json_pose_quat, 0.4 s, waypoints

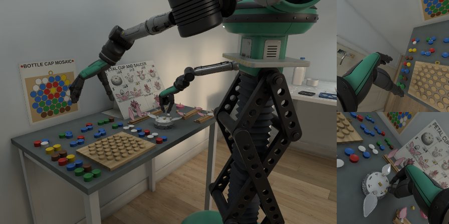R 268 -346 73, 3 -4 -100, 91 -41 4, 1, tips 15 35 125, 16 56 126, 7 45 66, -10 42 59, -22 41 53. L 550 15 247, 0 0 -100, -100 0 0, 96, tips 15 12 123, 21 -106 124, 4 -106 125, -13 -107 122, -28 -104 102. Base. Camera 392 851 476, -11 -94 -32, -99 11 1
{"right": {"position": [0.268, -0.346, 0.073], "rotation": [0.025, 0.839, 0.543, -0.001], "gripper": 0.001, "thumb": [0.015, 0.035, 0.125], "index": [0.016, 0.056, 0.126], "middle": [0.007, 0.045, 0.066], "ring": [-0.010, 0.042, 0.059], "little": [-0.022, 0.041, 0.053]}, "left": {"position": [0.550, 0.015, 0.247], "rotation": [0.000, 0.707, -0.707, 0.000], "gripper": 0.096, "thumb": [0.015, 0.012, 0.123], "index": [0.021, -0.106, 0.124], "middle": [0.004, -0.106, 0.125], "ring": [-0.013, -0.107, 0.122], "little": [-0.028, -0.104, 0.102]}, "base": [0.000, 0.000, 0.000]}

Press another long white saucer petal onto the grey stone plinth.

{"right": {"position": [0.266, -0.347, 0.066], "rotation": [0.031, 0.833, 0.552, -0.010], "gripper": 0.000, "thumb": [0.016, 0.043, 0.122], "index": [0.017, 0.048, 0.124], "middle": [0.007, 0.044, 0.066], "ring": [-0.010, 0.042, 0.058]}, "left": {"position": [0.550, 0.015, 0.246]}}
